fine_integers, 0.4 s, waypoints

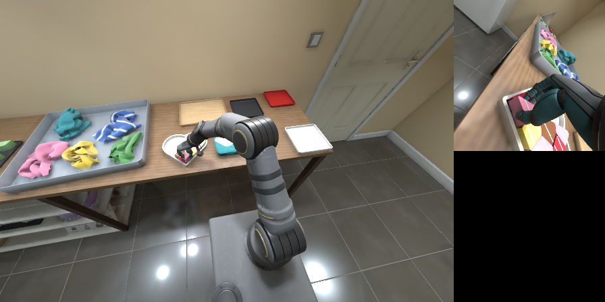R 496 269 56, 4 2 -100, 26 97 3, 19, tips 13 21 105, 18 51 105, 4 55 105. Base. Head -10 52. Camera 14 146 677, 61 -11 -79, -17 -98 0
49553,26917,5608,4006,30809,415,1903,1330,2143,10471,1821,5085,10545,371,5527,10546,0,0,0,-1754,9066

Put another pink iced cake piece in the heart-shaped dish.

49574,26983,5251,4065,30789,411,404,1306,2705,10333,1794,4725,10442,372,5255,10464,-1,2,0,-1758,9057
